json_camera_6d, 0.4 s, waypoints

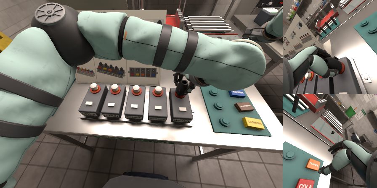R 422 -172 471, 3 59 81, 35 -76 55, 59, tips 13 3 105, 18 75 105, 4 75 105. L 148 -25 389, 4 59 81, 31 76 -57, 32, tips 13 -16 104, 17 -61 105, 3 -59 105. Base. Head 5 37. Camera 404, -3 -59 -81
{"right": {"position": [0.422, -0.172, 0.471], "rotation": [-0.938, -0.264, 0.227, 0.347, -0.762, 0.547], "gripper": 0.059, "thumb": [0.013, 0.003, 0.105], "index": [0.018, 0.075, 0.105], "middle": [0.004, 0.075, 0.105]}, "left": {"position": [0.148, -0.025, 0.389], "rotation": [0.950, -0.271, 0.156, 0.311, 0.762, -0.569], "gripper": 0.032, "thumb": [0.013, -0.016, 0.104], "index": [0.017, -0.061, 0.105], "middle": [0.003, -0.059, 0.105]}, "base": [0.000, 0.000, 0.000], "head": [0.090, 0.648]}

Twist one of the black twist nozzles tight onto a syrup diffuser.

{"right": {"position": [0.422, -0.172, 0.471], "rotation": [-0.937, -0.263, 0.228, 0.347, -0.762, 0.547], "gripper": 0.059, "thumb": [0.013, 0.003, 0.105], "index": [0.018, 0.075, 0.105], "middle": [0.004, 0.075, 0.105]}, "left": {"position": [0.148, -0.019, 0.397], "rotation": [0.950, -0.272, 0.155, 0.311, 0.762, -0.568], "gripper": 0.016, "thumb": [0.014, -0.036, 0.099], "index": [0.017, -0.047, 0.102], "middle": [0.004, -0.053, 0.103]}, "base": [0.000, 0.000, 0.000], "head": [0.089, 0.648]}
